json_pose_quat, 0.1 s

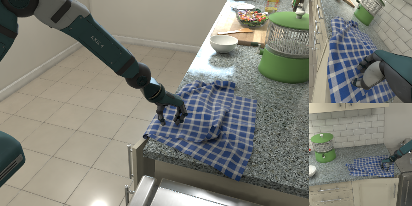R 450 -433 935, 4 2 -100, 60 -80 1, 31, tips 15 24 124, 21 70 125, 4 70 126. Camera -310 -640 1523, 79 27 -55, 33 -94 1
{"arm": {"position": [0.450, -0.433, 0.935], "rotation": [0.004, -0.948, -0.318, -0.021], "gripper": 0.031, "thumb": [0.015, 0.024, 0.124], "index": [0.021, 0.070, 0.125], "middle": [0.004, 0.070, 0.126]}}

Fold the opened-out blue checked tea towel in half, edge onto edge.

{"arm": {"position": [0.450, -0.432, 0.932], "rotation": [0.003, -0.948, -0.319, -0.021], "thumb": [0.016, 0.024, 0.124], "index": [0.021, 0.069, 0.125]}}
